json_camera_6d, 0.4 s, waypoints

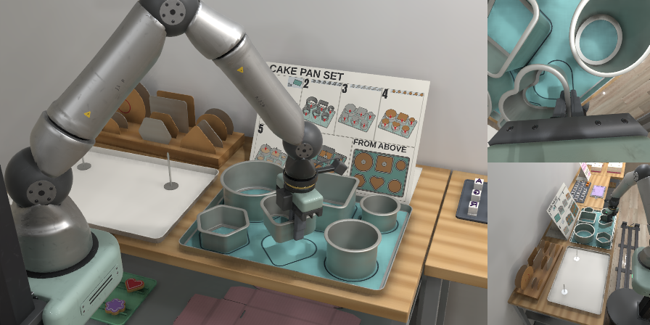R 111 146 1408, -1 84 54, 44 49 -75, 7. Base. Camera 1736, -3 -87 -49
{"arm": {"position": [0.111, 0.146, 1.408], "rotation": [0.900, -0.231, 0.369, 0.435, 0.493, -0.753], "gripper": 0.007}, "base": [0.000, 0.000, 0.000]}

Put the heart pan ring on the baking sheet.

{"arm": {"position": [0.111, 0.160, 1.416], "rotation": [0.900, -0.231, 0.369, 0.435, 0.494, -0.753], "gripper": 0.000}, "base": [0.000, 0.000, 0.000]}
